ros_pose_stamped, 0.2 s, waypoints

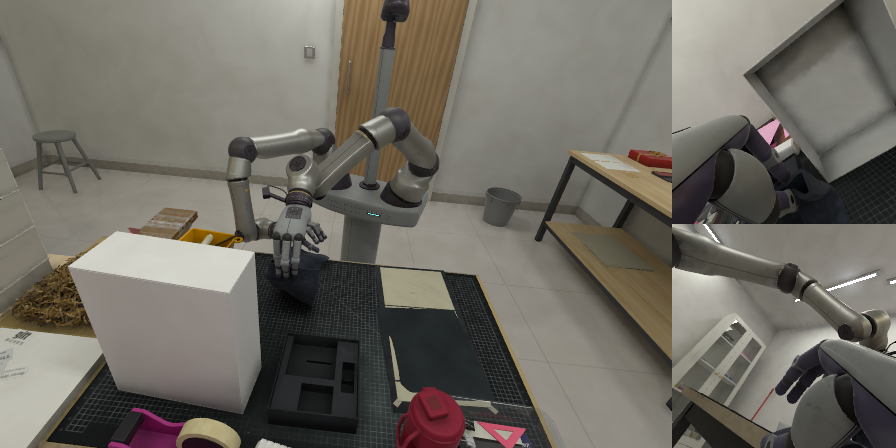R 418 -22 22, 12 92 -36, 10 35 93, 45, tips 17 21 137, 25 82 138, 6 82 138, -15 83 134. L 755 44 167, 33 11 -94, -88 -33 -35, 0, tips 15 -39 137, 23 -54 138, 5 -55 138, -12 -52 134. Camera 1281 368 654, -81 -31 -50, -40 91 7
right_pose: {position: {x: 0.4181, y: -0.0224, z: 0.0221}, orientation: {x: 0.075, y: 0.822, z: 0.564, w: 0.022}}
right_gripper: {position: 0.0451}
right_thumb: {thumb_x: 0.0167, thumb_y: 0.0206, thumb_z: 0.1371}
right_index: {index_x: 0.0253, index_y: 0.0820, index_z: 0.1378}
right_middle: {middle_x: 0.0055, middle_y: 0.0824, middle_z: 0.1379}
right_ring: {ring_x: -0.0146, ring_y: 0.0828, ring_z: 0.1340}
left_pose: {position: {x: 0.7547, y: 0.0439, z: 0.1666}, orientation: {x: -0.808, y: 0.562, z: -0.106, w: 0.140}}
left_gripper: {position: 0.0000}
left_thumb: {thumb_x: 0.0154, thumb_y: -0.0388, thumb_z: 0.1373}
left_index: {index_x: 0.0226, index_y: -0.0542, index_z: 0.1378}
left_middle: {middle_x: 0.0055, middle_y: -0.0548, middle_z: 0.1385}
left_ring: {ring_x: -0.0119, ring_y: -0.0522, ring_z: 0.1335}

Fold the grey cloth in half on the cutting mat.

right_pose: {position: {x: 0.4206, y: -0.0536, z: 0.0215}, orientation: {x: 0.075, y: 0.823, z: 0.563, w: 0.019}}
right_gripper: {position: 0.0458}
right_thumb: {thumb_x: 0.0167, thumb_y: 0.0203, thumb_z: 0.1363}
right_index: {index_x: 0.0258, index_y: 0.0818, index_z: 0.1378}
right_middle: {middle_x: 0.0055, middle_y: 0.0825, middle_z: 0.1379}
right_ring: {ring_x: -0.0147, ring_y: 0.0831, ring_z: 0.1340}
left_pose: {position: {x: 0.7544, y: 0.0439, z: 0.1674}, orientation: {x: -0.809, y: 0.563, z: -0.101, w: 0.135}}
left_thumb: {thumb_x: 0.0214, thumb_y: -0.0775, thumb_z: 0.1188}
left_index: {index_x: 0.0208, index_y: -0.0314, index_z: 0.1265}
left_middle: {middle_x: 0.0055, middle_y: -0.0426, middle_z: 0.1316}
left_ring: {ring_x: -0.0123, ring_y: -0.0521, ring_z: 0.1336}
